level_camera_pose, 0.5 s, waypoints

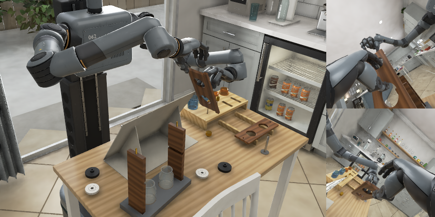R 116 438 1064, 35 87 36, 58 -50 64, 52, tips 17 12 124, 27 81 124, 6 81 125, -16 81 121. L 177 566 1122, -58 50 -65, 34 87 37, 53, tips 17 -12 124, 27 -81 125, 6 -81 124, -14 -43 56. Base. Camera 937, 2 51 86, 100 -3 0
R529609516535587536558450564052t500500500i500500500m500500500r500500500 L544641530442550435534587537053t500500500i500500500m500500500r500500500 B500500500

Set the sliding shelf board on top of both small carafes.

R531615518535587536558450564032t500510500i500490500m500490500r500489500 L544641530442550435534587537038t502484499i499508499m500507498
